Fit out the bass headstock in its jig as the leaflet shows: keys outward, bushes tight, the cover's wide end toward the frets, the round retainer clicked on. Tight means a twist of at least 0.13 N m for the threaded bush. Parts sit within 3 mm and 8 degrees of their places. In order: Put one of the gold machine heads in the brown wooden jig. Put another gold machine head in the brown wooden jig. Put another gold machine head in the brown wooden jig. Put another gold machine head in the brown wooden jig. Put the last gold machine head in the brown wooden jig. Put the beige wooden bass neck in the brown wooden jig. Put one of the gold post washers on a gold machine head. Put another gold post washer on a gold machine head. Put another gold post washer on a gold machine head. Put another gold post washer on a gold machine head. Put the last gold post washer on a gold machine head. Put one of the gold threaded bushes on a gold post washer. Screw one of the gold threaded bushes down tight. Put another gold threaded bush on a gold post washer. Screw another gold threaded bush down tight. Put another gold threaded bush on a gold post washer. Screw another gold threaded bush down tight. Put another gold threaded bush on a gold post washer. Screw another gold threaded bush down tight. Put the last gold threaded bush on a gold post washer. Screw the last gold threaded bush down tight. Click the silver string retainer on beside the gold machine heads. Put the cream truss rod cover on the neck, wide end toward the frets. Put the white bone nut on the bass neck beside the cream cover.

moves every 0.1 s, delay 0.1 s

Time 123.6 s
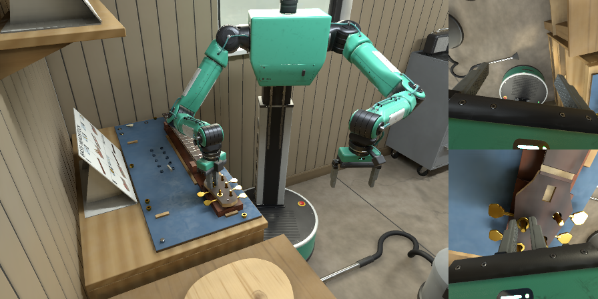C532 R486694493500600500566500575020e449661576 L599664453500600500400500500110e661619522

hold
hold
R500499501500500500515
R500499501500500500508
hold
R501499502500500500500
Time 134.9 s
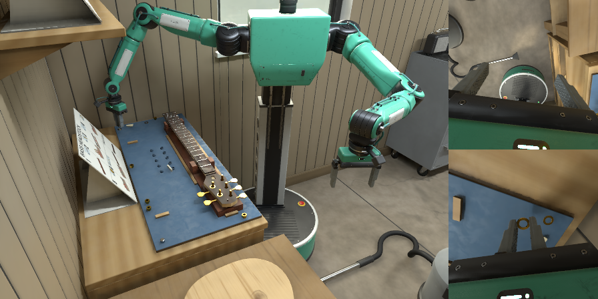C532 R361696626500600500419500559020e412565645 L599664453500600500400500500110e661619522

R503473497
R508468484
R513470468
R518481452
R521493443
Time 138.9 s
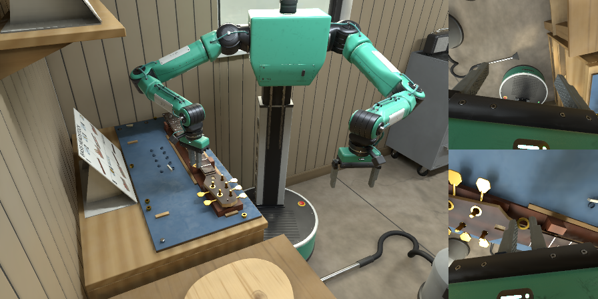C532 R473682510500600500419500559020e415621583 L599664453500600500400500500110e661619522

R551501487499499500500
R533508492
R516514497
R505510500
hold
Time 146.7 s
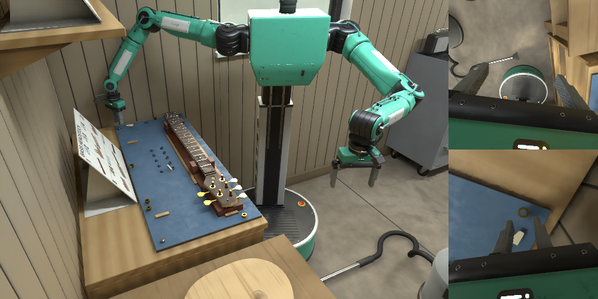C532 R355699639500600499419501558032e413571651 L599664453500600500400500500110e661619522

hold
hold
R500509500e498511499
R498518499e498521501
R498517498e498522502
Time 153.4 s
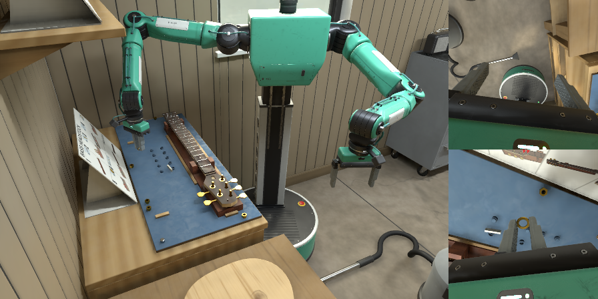C532 R409682543500600500419500559020e405572618 L599664453500600500400500500110e661619522

R541499465
R546498463
R547498464
R539498472
R530499480
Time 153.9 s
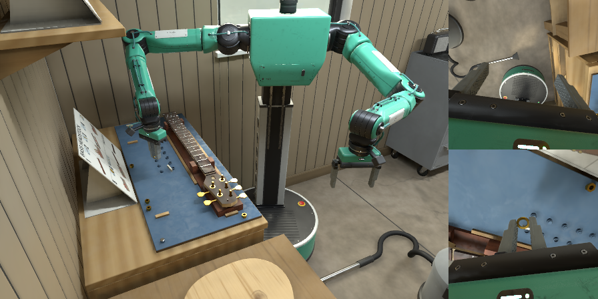C532 R430682525500600500419500559020e404589606 L599664453500600500400500500110e661619522

R520499488
R514499493
R518498490
R528499484
R542499477e510528466
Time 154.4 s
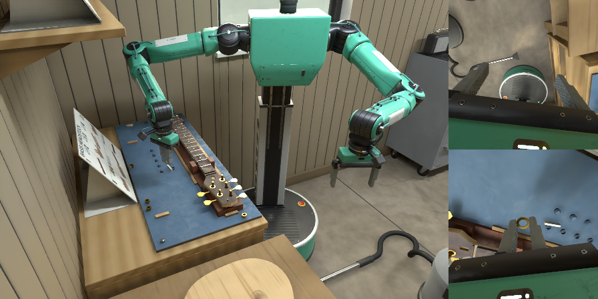C532 R441682518500600500419500559020e406599598 L599664453500600500400500500110e661619522

R552499473
R558498471
R561499472
R561498474
R562498476
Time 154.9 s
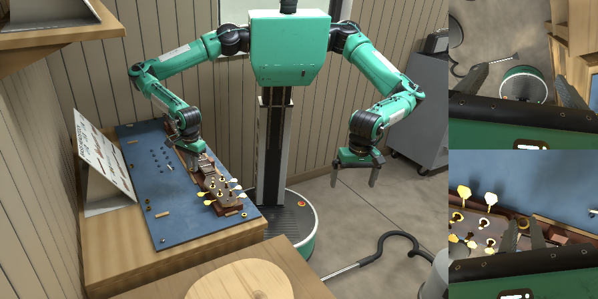C532 R470682503500600500419500559020e415616577 L599664453500600500400500500110e661619522

R558499479
R551501482e532517461
R533508488
R516513495
R505511500
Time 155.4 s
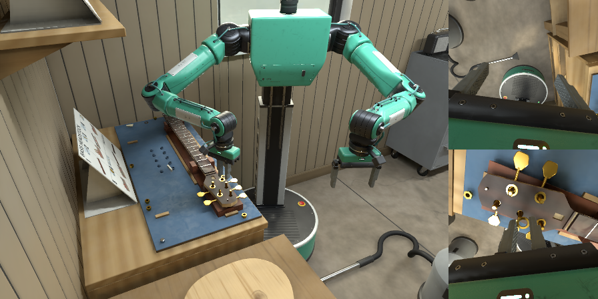C532 R498684492499600500419499559020e431627557 L599664453500600500400500500110e661619522

R501503501
hold
hold
hold
hold
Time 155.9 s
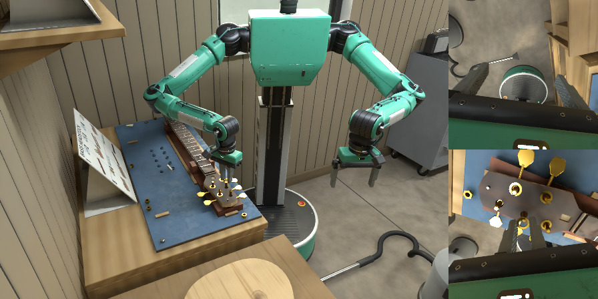C532 R499687492500600500419500559020e433629557 L599664453500600500400500500110e661619522

R500499501
R499499501
hold
hold
hold
R501505501
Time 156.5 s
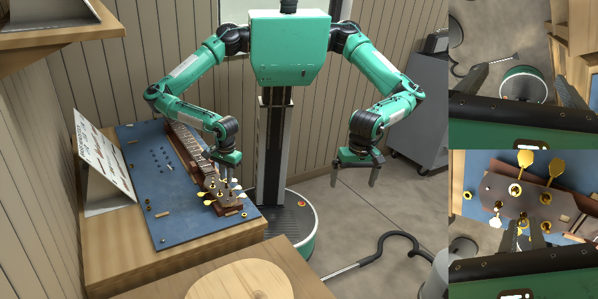C532 R499687492500600500419500559020e432629557 L599664453500600500400500500110e661619522

R502512502
R501515502
R501514502
R501511501
R500507501
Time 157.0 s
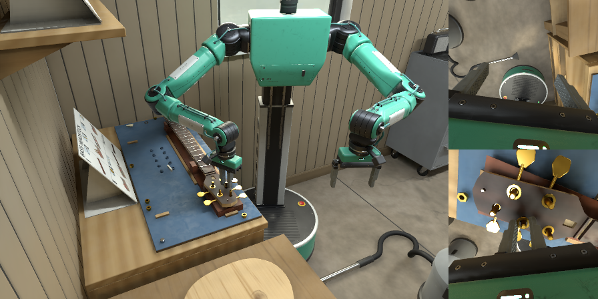C532 R499692492500600500419500559020e433631558 L599664453500600500400500500110e661619522

hold
hold
R501499501
hold
R501499501500500500514
R501499501500500500508
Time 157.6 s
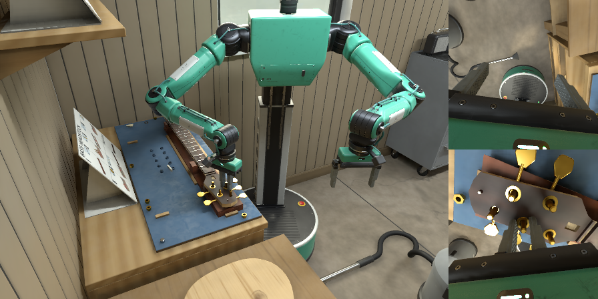C532 R499695492500600500419500559020e434632558 L599664453500600500400500500110e661619522

hold
hold
R500497501
R500485501
R498472503500501500500
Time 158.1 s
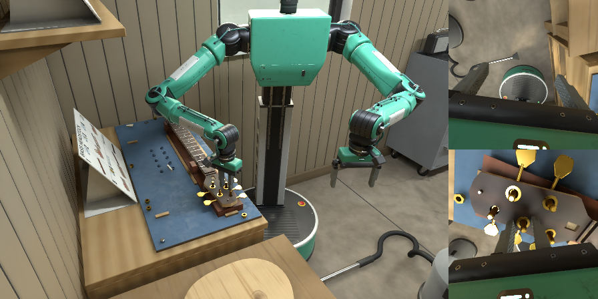C532 R499694492500600500419500559028e434632558 L599664453500600500400500500110e661619522

R487469510500507500500
R472475519500514500500
R457486528500521500500
R448495534500527500500e467477544
R445499537500529500500e468472548
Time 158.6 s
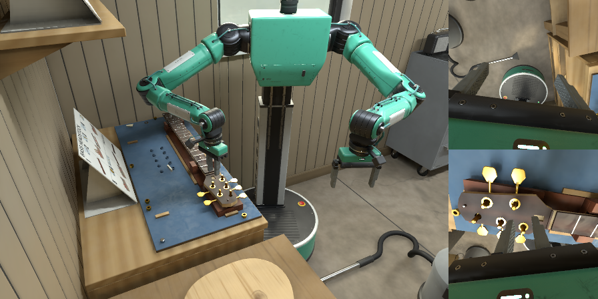C532 R484682501500600500436500577028e424625567 L599664453500600500400500500110e661619522

R446499537500529500504e472468548
R448499538500529500500
R452499539501528500500
R460499535501524500500
R468499529500519500500
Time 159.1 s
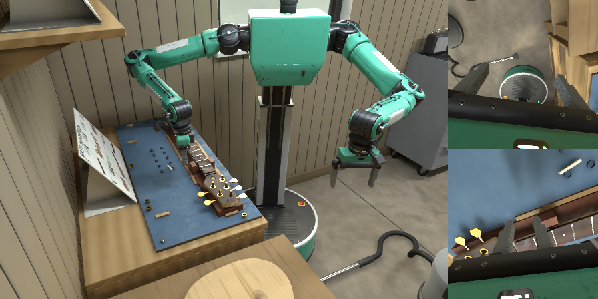C532 R455682520500600500485500599032e408605594 L599664453500600500400500500110e661619522

R478499520500514500500
R486499514500510500500
R491499511500507500500
R491499511500506500500
R486499517500510500500
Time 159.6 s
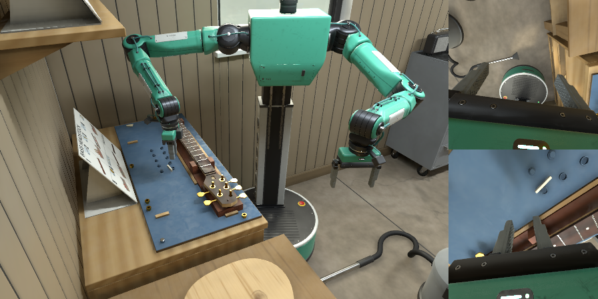C532 R445682529500600500508500600032e405592605 L599664453500600500400500500110e661619522

R478499526500515500500
R470499535500521500500
R466499542500525500500
R467498543500525500500
R472498540500523500500
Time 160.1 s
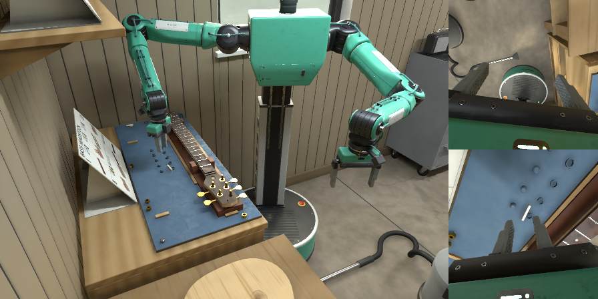C532 R429682546500600500543500590032e405573615 L599664453500600500400500500110e661619522

R479499532500519500500
R485499524500514500500
R491499515501508500500e502494507
R494499511501506500500
R492499515500508500500
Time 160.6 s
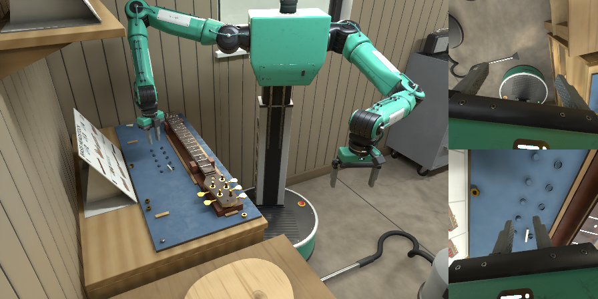C532 R420682559500600500566500575032e408560622 L599664453500600500400500500110e661619522

R488499523500512500500
R483499533500517500500
R479499542500522500500
R478499548500525500500
R478499551500526500500
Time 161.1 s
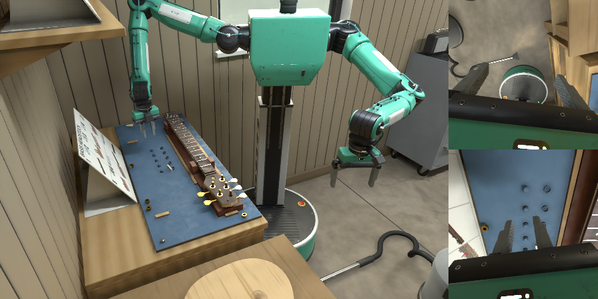C532 R410682575500600500586499551032e411551627 L599664453500600500400500500110e661619522

R482499545500522500500
R487499535500517501500
R493499523501511500500e503497508
R496498515501507500500
R497499514500507500500
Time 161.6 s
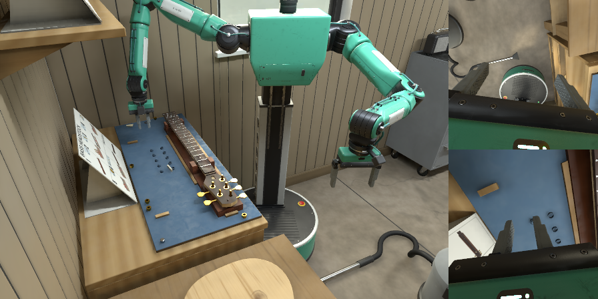C532 R402682594500600500598499521032e416544633 L599664453500600500400500500110e661619522

R496499519500508500500
R492499528500513500500
R490499539500518500500
R488499551500523500500
R488499559500527500500e512499529
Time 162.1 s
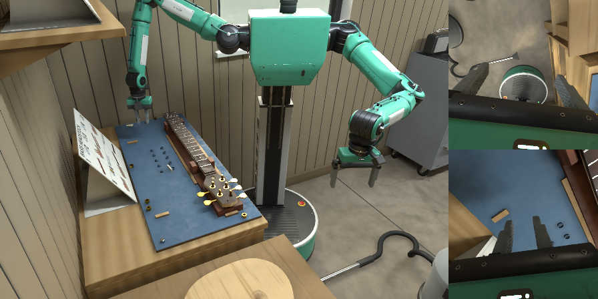C532 R398682606501600500600499500032e418542638 L599664453500600500400500500110e661619522

R488499564500528501500e514502535
R490499566500529500500
R492499565500529500500
R494500560501526500500 L501500501
R495506551501521500500
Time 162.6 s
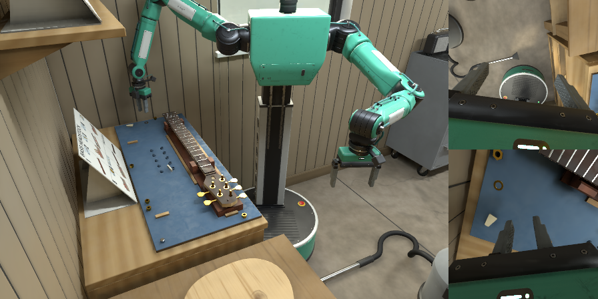C532 R390682643500600500583499445032e426543658 L599664453500600500400500500110e661619522

R496514538500516500500
R498523522501509500500
R500530510501504500500
R500530503
R500524500
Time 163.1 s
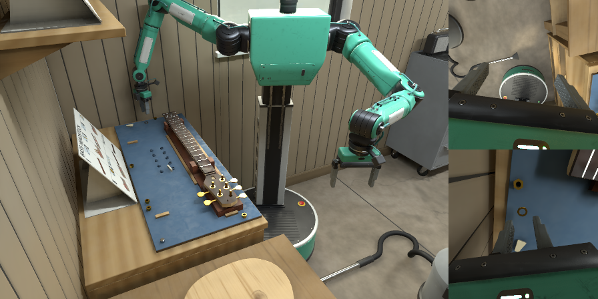C532 R388694657501600500570499428032e426553665 L599664453500600500400500500110e661619522

R501512500
hold
hold
R501499501
R501501501
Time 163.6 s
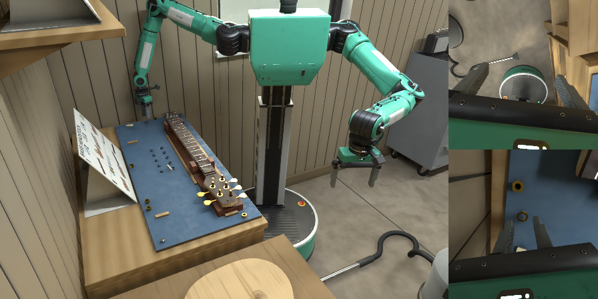C532 R388699657501600500570500428032e424558664 L599664453500600500400500500110e661619522

R499510501
R498518500
R499517499
R500512501
R501508501
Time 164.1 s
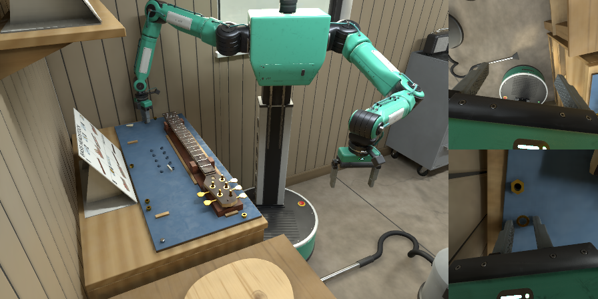C532 R387705657501600500570500428032e421564664 L599664453500600500400500500110e661619522

R501505501
hold
hold
hold
R501500501500500500468
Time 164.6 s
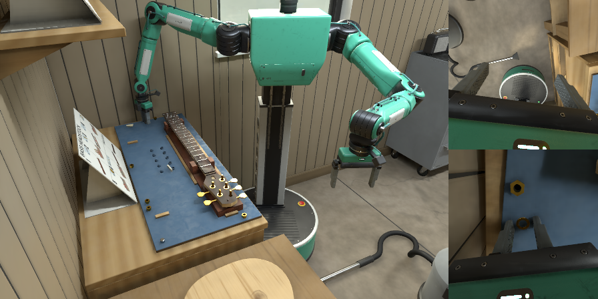C532 R387707657500600500570500428032e421566663 L599664453500600500400500500110e661619522

hold
hold
hold
hold
R501487501
R501475501
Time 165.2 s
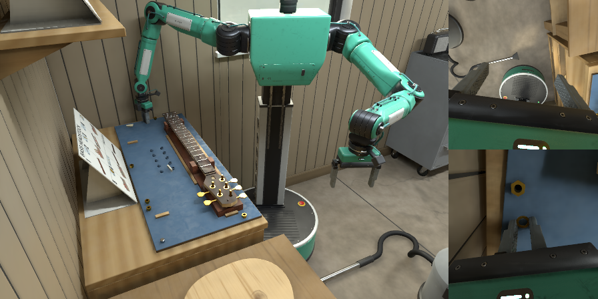C532 R387707657500600501570500428020e421566663 L599664453500600500400500500110e661619522

R502472501
R502477501
R501487501
hold
R500499501
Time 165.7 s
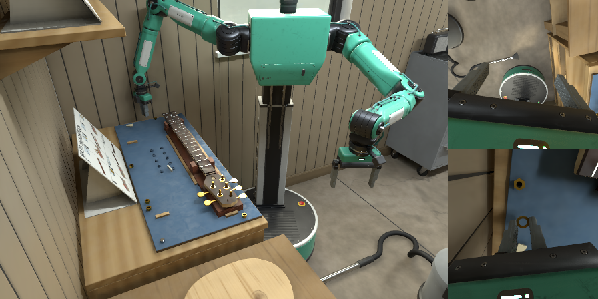C532 R388696657500600501570500428020e424556664 L599664453500600500400500500110e661619522

hold
R501496501
R502485501
R502473497500499500500
R503468483499494500500
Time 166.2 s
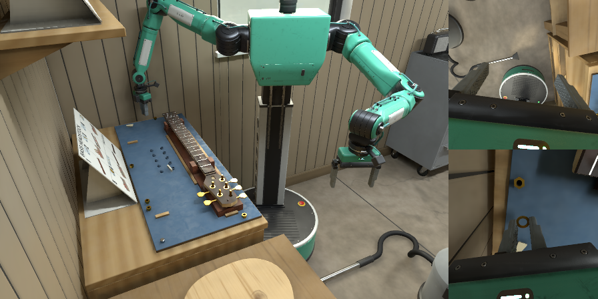C532 R387693657500600501570500428020e425554664 L599664453500600500400500500110e661619522

R506470467499488500500
R507482451500482500500e493482474
R508494439500478500500e484491465
R510500435500477500500e481495460
R512500436499477500500e482497459
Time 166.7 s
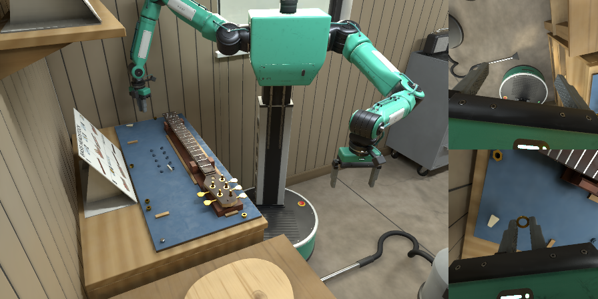C532 R390682636500600501586500449020e424542653 L599664453500600500400500500110e661619522

R514499437499477500500e485499461
R515498440499477500500
R515499446500479500500
R514499455500483500500
R511499466499487500500
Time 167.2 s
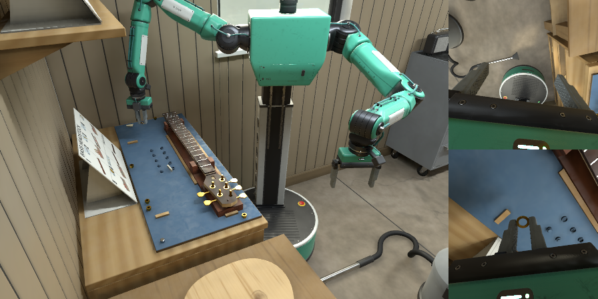C532 R397682605500600501599500486020e417541633 L599664453500600500400500500110e661619522

R508499478499491500500
R506499486499494500500
R506499488499495500500
R509498481500492500500
R512499471500488500500
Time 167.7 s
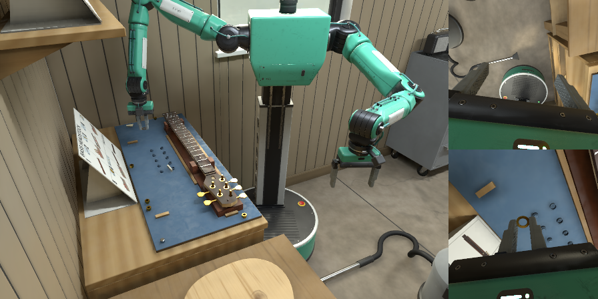C532 R402682590500600500600500506020e415543627 L599664453500600500400500500110e661619522

R518499460500483500500
R523499451500479500500
R525499449500479500500
R525499452499480500500
R522498462499483500500
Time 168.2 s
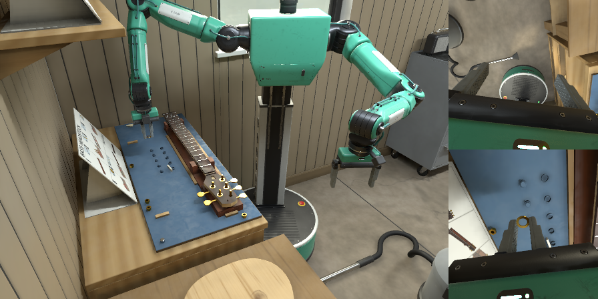C532 R413682567500600501592499538020e411551621 L599664453500600500400500500110e661619522

R518498472499487500500
R512499483500492500500
R508499489500494501500
R510499488499494500500
R514499482499491500500
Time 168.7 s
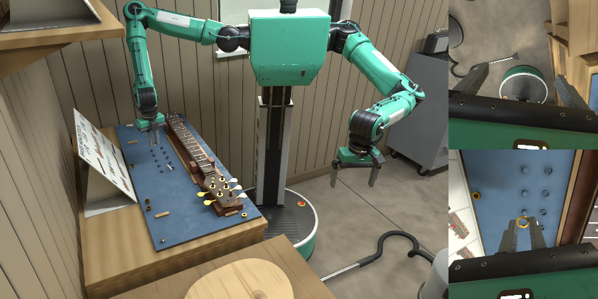C532 R421682552500600501581500558020e407561617 L599664453500600500400500500110e661619522

R521499472500486500500
R528499462500482500500
R534499456500479501500
R537499455500478501500
R534498461500481500500
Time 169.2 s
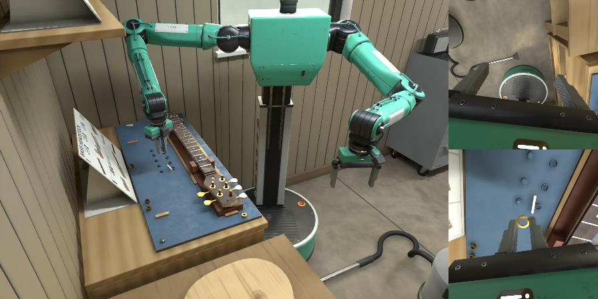C532 R434682535500600501562500579020e404581610 L599664453500600500400500500110e661619522

R529498470500485500500
R521498480499489500500
R514499488499493500500
R511499491499494500500e504513487
R513499489500493500500
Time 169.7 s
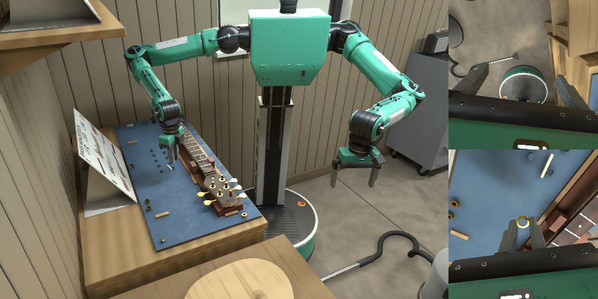C532 R448682520500600501539499592020e406603600 L599664453500600500400500500110e661619522

R521499482500490501500
R530499475500486501500
R540499467500482500500
R547499462500478500500
R551498461499477500500
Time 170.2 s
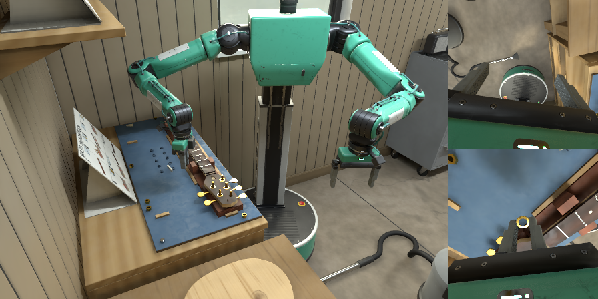C532 R461682508500600501517499599020e413617587 L599664453500600500400500500110e661619522

R553498462499477500500
R554498464499477501500e537521448
R554499465499478501500e539514449
R549499469499480500500
R540500475500483500500
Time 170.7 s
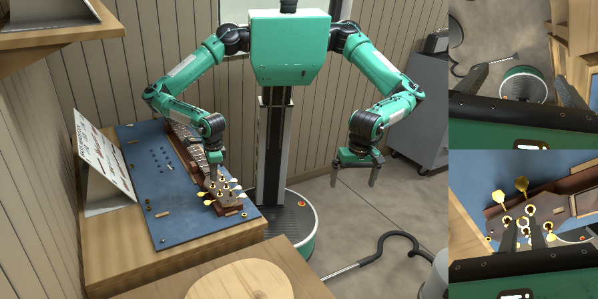C532 R490682488499600500473499596020e432631560 L599664453500600500400500500110e661619522

R526507485500490500500
R512514494499496500500
R504511499
hold
R500499501500500499500
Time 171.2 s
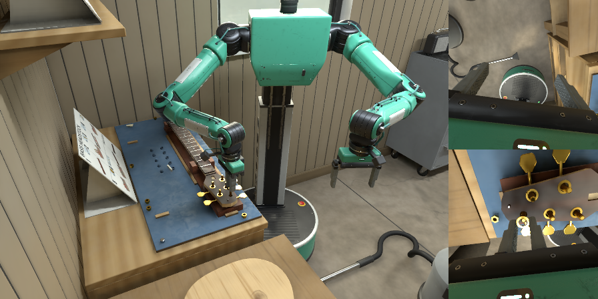C532 R503687480499600500457499590020e442635550 L599664453500600500400500500110e661619522

R500499501
hold
R500500501
R501505502
R503511503
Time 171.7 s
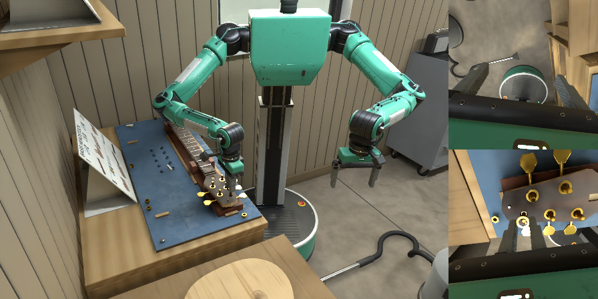C532 R503687480500600500457500590020e442635551 L599664453500600500400500500110e661619522

R502514502
R501514501
R501511501
R501507501
hold
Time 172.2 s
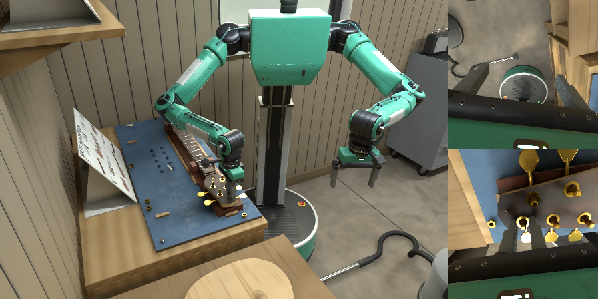C532 R503694480500600500457500590020e444637552 L599664453500600500400500500110e661619522

hold
R500499502500500500515
R500499502500500500508
hold
R501499501
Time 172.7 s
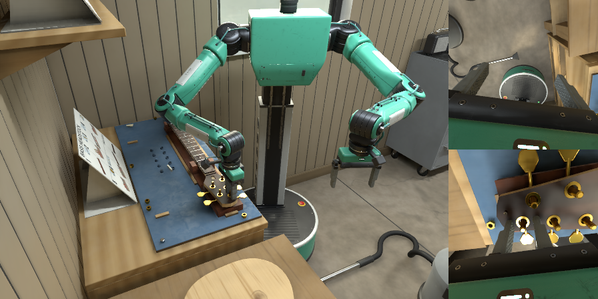C532 R503695480500600500457500590030e444638552 L599664453500600500400500500110e661619522

R501497501
R501487501
R501475500500499500500
R502470499500493500500
R503471497500485501500e499485488
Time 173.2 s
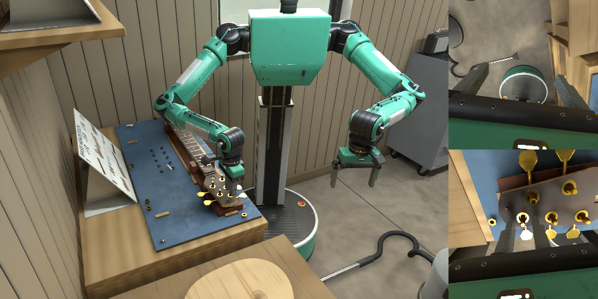C532 R504690480500600500456500590028e443636551 L599664453500600500400500500110e661619522

R505483494500476501500
R506493492500470500500
R507499492500468500500
R507499491500467500500
R508499491500467500500
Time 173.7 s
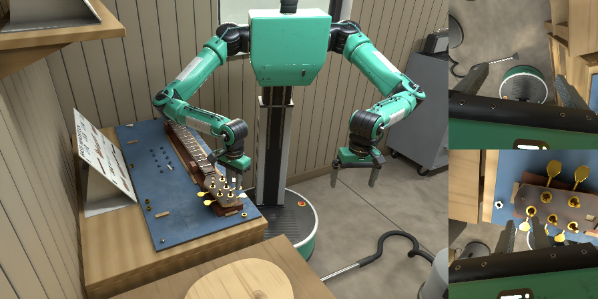C532 R506682477500600500425500566028e444631546 L599664453500600500400500500110e661619522

R507499492500467500504
R507498492500466500500
R507499491500466500497e508491488
R507499491499467500500e508491488
R507499492499467500500e508493489
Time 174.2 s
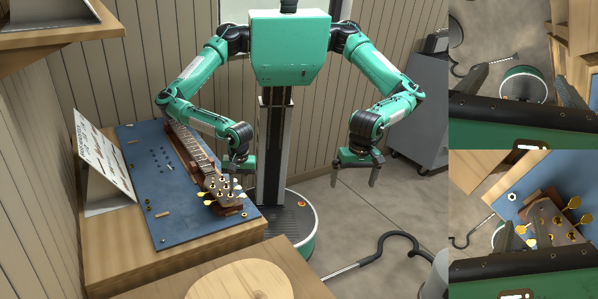C532 R510682471500600500400500502029e447627540 L599664453500600500400500500110e661619522

R507498492500467501500
R507500492500468501500
R507507493500472500500
R505516495500477500500
R503524497499486500500
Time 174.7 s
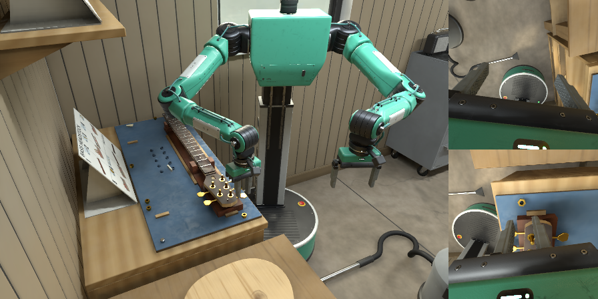C532 R514684466500600500417500445029e451624536 L599664453500600500400500500110e661619522

R501529499499494500500
R500527501
R500520501
R501511501
R500503501500500500500
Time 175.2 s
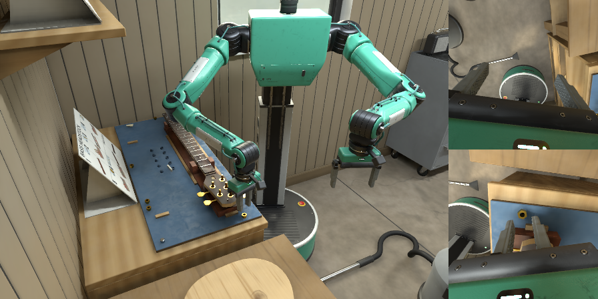C532 R514697465500600500425500434029e455629536 L599664453500600500400500500110e661619522

hold
hold
R502507501500498500500
R502516501500497500500
R502518501500498500500
